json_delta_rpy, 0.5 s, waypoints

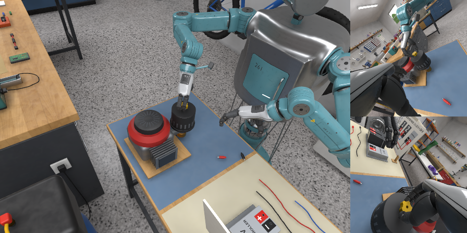R 528 -81 211, 0 0 -100, 80 60 -1, 26, tips 16 26 124, 21 68 125, 5 68 125. L 460 161 253, 6 -8 -99, -59 80 -11, 96, tips 15 21 118, 21 -115 119, 4 -116 120. Base. Camera 965 437 846, -42 -55 -72, -82 57 4

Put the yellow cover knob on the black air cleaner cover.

{"right": {"position": {"x": 1.5, "y": -0.7, "z": -0.9}, "rotation": {"roll": 0.2, "pitch": -0.2, "yaw": -58.7}, "grip": 0.11, "thumb": {"thumb_x": 0.8, "thumb_y": 12.0, "thumb_z": -3.1}, "index": {"index_x": 0.1, "index_y": -8.2, "index_z": -2.0}, "middle": {"middle_x": 0.2, "middle_y": -5.0, "middle_z": -1.3}}, "left": {"position": {"x": 0.5, "y": 0.0, "z": 0.1}, "rotation": {"roll": 0.0, "pitch": -0.1, "yaw": -0.1}, "thumb": {"thumb_x": 0.0, "thumb_y": -0.6, "thumb_z": 0.2}, "index": {"index_x": 0.0, "index_y": 0.4, "index_z": -0.7}, "middle": {"middle_x": 0.1, "middle_y": 0.0, "middle_z": 0.0}}}
